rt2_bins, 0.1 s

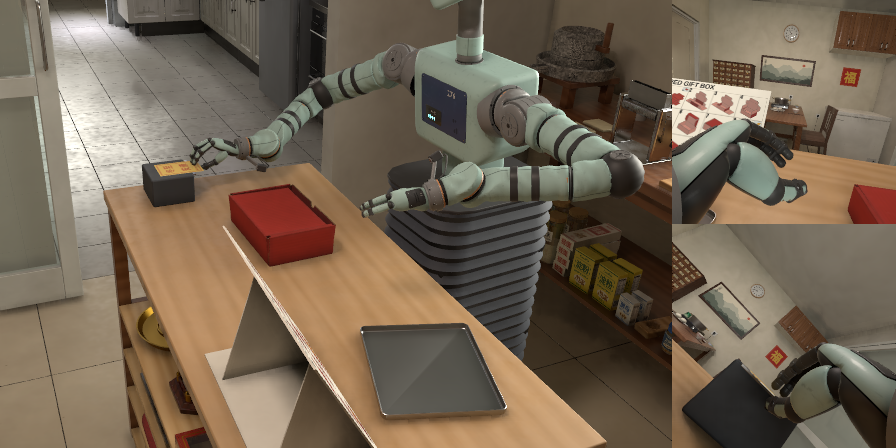R 624 -343 80, 81 -6 -58, 58 -4 82, 10, tips 13 28 105, 18 50 106, 3 51 105. L 477 281 202, 44 -72 -53, -89 -39 -21, 27, tips 13 -19 105, 18 -59 105, 3 -59 105. Base. Camera 1242 1450 877, -45 -77 -46, -87 48 5

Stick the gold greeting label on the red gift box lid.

0 128 128 128 128 128 128 254 128 129 128 128 126 128 128 126 128 128 128 128 128 128 128 171 128 128 128 128 128 128 128 128 128 128 128 128
